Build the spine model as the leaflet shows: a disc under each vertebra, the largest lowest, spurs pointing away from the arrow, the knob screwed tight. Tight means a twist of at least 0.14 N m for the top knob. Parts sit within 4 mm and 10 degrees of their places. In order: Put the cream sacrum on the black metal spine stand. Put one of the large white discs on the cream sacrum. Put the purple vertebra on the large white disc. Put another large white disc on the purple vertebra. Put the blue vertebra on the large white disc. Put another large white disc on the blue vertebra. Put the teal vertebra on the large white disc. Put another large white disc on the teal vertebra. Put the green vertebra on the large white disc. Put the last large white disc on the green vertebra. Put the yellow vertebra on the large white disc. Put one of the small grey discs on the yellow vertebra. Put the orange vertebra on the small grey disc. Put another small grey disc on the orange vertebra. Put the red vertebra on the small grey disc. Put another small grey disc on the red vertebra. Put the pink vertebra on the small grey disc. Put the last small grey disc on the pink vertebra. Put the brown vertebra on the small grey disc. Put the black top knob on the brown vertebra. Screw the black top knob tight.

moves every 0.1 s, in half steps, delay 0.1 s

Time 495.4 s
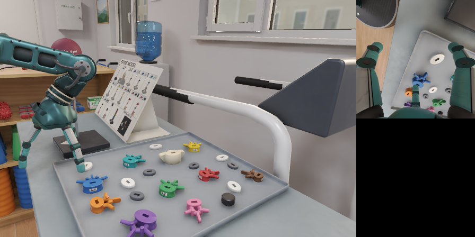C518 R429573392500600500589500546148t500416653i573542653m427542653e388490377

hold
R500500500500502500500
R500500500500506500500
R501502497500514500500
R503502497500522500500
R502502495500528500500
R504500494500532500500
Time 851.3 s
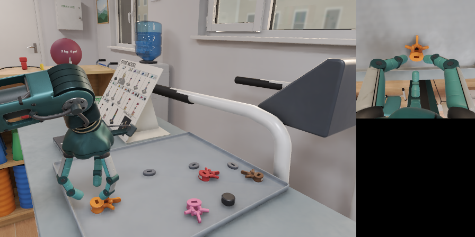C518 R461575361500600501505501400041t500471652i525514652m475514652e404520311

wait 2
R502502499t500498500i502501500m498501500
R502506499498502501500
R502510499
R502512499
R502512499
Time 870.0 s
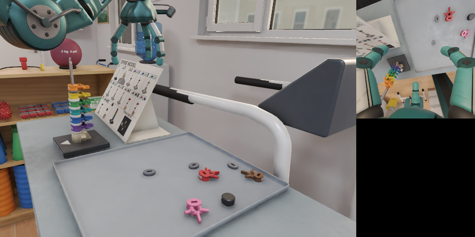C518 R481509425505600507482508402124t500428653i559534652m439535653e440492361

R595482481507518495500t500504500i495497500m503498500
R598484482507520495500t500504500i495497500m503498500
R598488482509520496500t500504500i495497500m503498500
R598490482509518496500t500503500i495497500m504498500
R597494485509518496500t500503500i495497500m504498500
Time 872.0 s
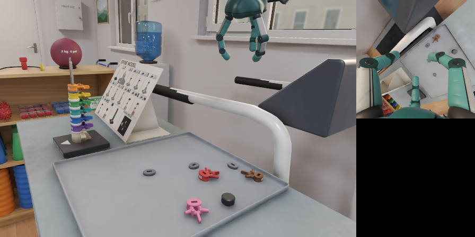C518 R548503414518595524444530423072t500452653i534520652m459523653e472460353

R500516500t500505500i496498500m505497500e500516500
R500526500t500505500i496498500m505497500e500526500
R500534500t500505500i496498500m505497500e500534500
R500540500t500505500i496498500m505497500e500538500
R500548500t500506500i496498500m505497500e500542500
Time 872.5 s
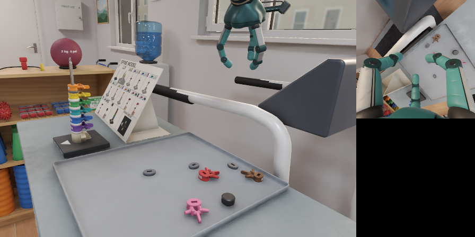C518 R548509414518596524444530423058t500460653i528516652m466520653e472465353

R500550500t500506500i496498500m505497500e500542500
R500546500t500506500i496498500m505497500e500542500
R500540500t500505500i496498500m505497500e500540500
R500538500t500505500i496498500m505497500e500540500
R500540500t500505500i496498500m505497500e500542500
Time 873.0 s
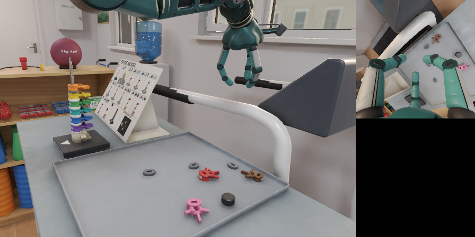C518 R548521414518595524444530423042t500469653i523513652m473515653e472476353

R500542500t500505500i496498500m505497500e500544500
R500544500t500505500i496498500m505497500e500544500
R500542500t500505500i496498500m505497500e500542500
R500540500t500505500i496498500m505497500e500540500
R500538500t500505500i496498500m505497500e500540500
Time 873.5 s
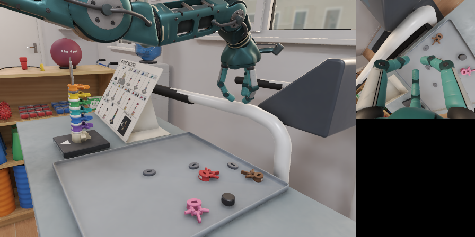C518 R548533414518595524444530423028t500476653i518510652m480511653e472487353

R500542500t500505500i496498500m505497500e500542500
R500542500t500505500i496497500m505497500e500544500
R500544500t500505500i496497500m505497500e500544500
R500544500t500505500i495497500m505497500e500544500
R498542501t500505500m504497500e500544500
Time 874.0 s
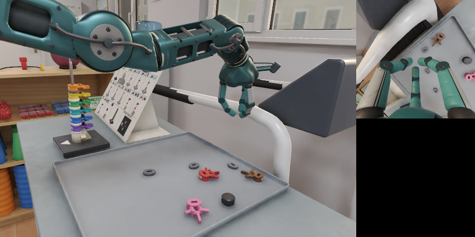C518 R548544414518595524444530423013t500484653i512507653m487507653e472498353

R498542501t500502499i498499499m503498498e500542500
R500540500t500506497i493496496m508495495e500540500
R500542500t500509496i488493493m513493493e502540499
R500538500t500511495i486492492m513492492e502540499
R499538498t500497502i502501502m497502502e500540500
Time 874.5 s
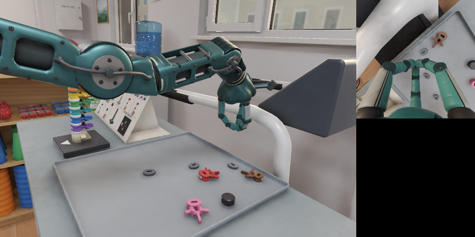C518 R548555414518595524444530423000t500491651i506504651m494503651e472510353

R499534498t500502499i496497498m504498498e500536500
R500534500t500507497i489494494m510494494e502532499
R500534500t500500501i502501501m498501501e502534499
R500534500e500536500
R500534500t500498501e500536500
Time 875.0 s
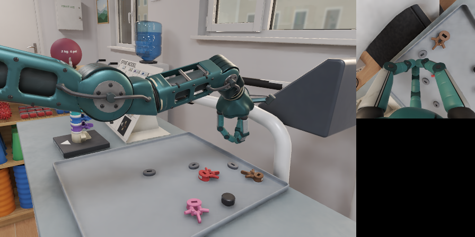C518 R548563414518595524444530423000t500491651i506504652m493504651e472519352

R500534500e502536499
R500536500e500536500
R500532500e500536500
R500526500e503534501
R500516500e503524501
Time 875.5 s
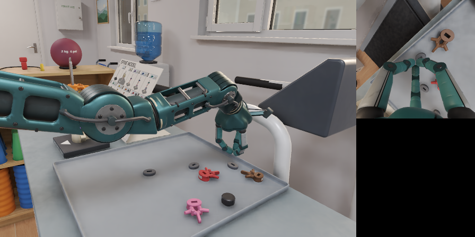C518 R548573414518596524444530422004t500490652i509505653m491505652e472529352

Re500510500
hold
hold
hold
hold
hold
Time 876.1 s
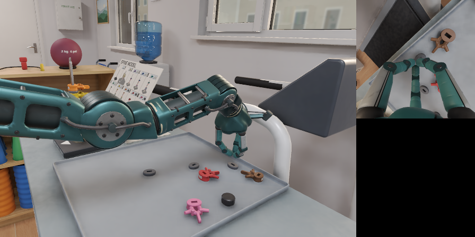C518 R548575414518595524444530423004t500489652i509505653m491505652e472532352

hold
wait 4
R500504500
R500508500
R500512500
R502512499
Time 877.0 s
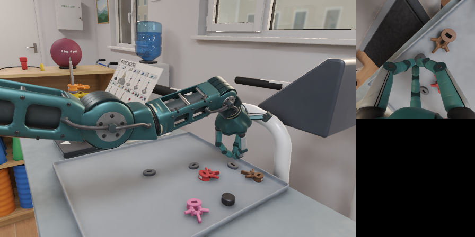C518 R548575414518596524444530422004t500489652i509505653m491505652e472532352

R502512499
R502512499
R502512499
R502510499
R502510499
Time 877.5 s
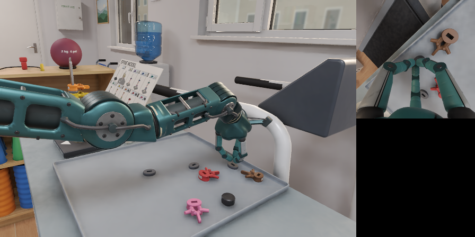C518 R549579414518595524444530423004t500489652i509505653m491505652e472532352

R499510498
R499508498
R500506500
hold
R500500500
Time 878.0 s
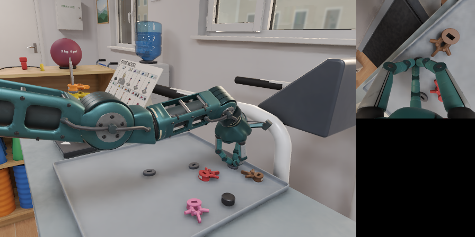C518 R549581414518595524444530423004t500489652i509505653m491505652e472532352

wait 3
R500502500
hold
R500504500
hold
hold
R500504500
hold
R500506500
Rm499500501
R500504500i501501500
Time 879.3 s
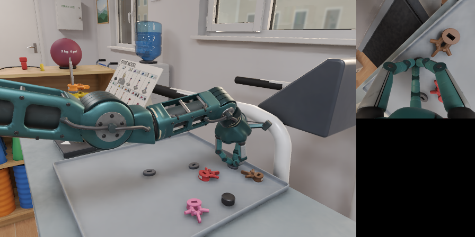C518 R549581414518595524444530423003t500489652i508505652m492505652e472532352

hold
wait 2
R497504503498498501500m498501502
R491504505
R485504512499498503500m497502502
R480506514497496503500
